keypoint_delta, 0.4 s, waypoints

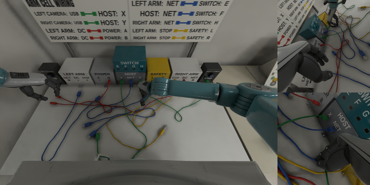R 31 531 349, 4 100 3, -48 -1 87, 3, tips 15 36 124, 23 47 124, 6 61 124. L -362 374 246, 0 100 0, -77 0 -64, 28, tips 15 -26 124, 24 -68 125, 6 -68 126. Base. Head 0 55. Camera 546, 0 82 57, 100 0 0

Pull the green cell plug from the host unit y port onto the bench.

R471500484498499502503499494t501506498i500499499m500498499 L500500500496500497503500503t500500500i500500500m500500500 B500500500
